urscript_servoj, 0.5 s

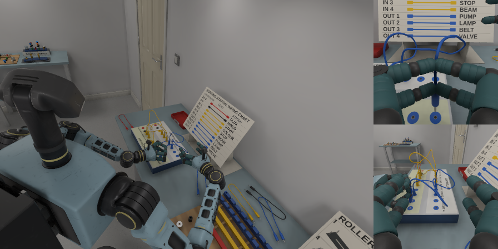R joints -2 36 7 106 111 -52 22, 526 -221 199, 60 80 -7, 80 -60 0, 84, tips 19 -50 131, 19 50 131, -19 50 131, -19 -50 131. L joints 61 24 -101 98 137 45 21, 543 -90 129, 80 -60 -7, -60 -80 0, 0, tips 19 5 109, 19 -6 109, -19 -6 109, -19 6 109. Torso joints 692. Base. Camera -165 -434 862, 77 27 -58, 39 -92 9
servoj([-0.0353, 0.6328, 0.1144, 1.8450, 1.9312, -0.9007, 0.3794]) # right
rq_move(63) # right
set_thumb([0.019, -0.050, 0.131]) # right
set_index([0.019, 0.050, 0.131]) # right
set_middle([-0.019, 0.050, 0.131]) # right
set_ring([-0.019, -0.050, 0.131]) # right
servoj([1.0669, 0.4201, -1.7613, 1.7043, 2.3956, 0.7860, 0.3601]) # left
rq_move(255) # left
set_thumb([0.019, 0.005, 0.109]) # left
set_index([0.019, -0.006, 0.109]) # left
set_middle([-0.019, -0.006, 0.109]) # left
set_ring([-0.019, 0.006, 0.109]) # left
set_torso([0.692])
set_base([0.000, 0.000, 0.0000])

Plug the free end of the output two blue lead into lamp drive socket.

servoj([-0.0358, 0.6320, 0.1145, 1.8438, 1.9316, -0.9013, 0.3774]) # right
rq_move(62) # right
set_index([0.019, 0.050, 0.132]) # right
set_ring([-0.019, -0.051, 0.131]) # right
servoj([1.0281, 0.4105, -1.7646, 1.6630, 2.3320, 0.7790, 0.4008]) # left
set_thumb([0.019, -0.003, 0.103]) # left
set_index([0.019, 0.005, 0.101]) # left
set_middle([-0.019, 0.003, 0.101]) # left
set_ring([-0.019, -0.003, 0.101]) # left
set_base([0.000, 0.000, 0.0002])
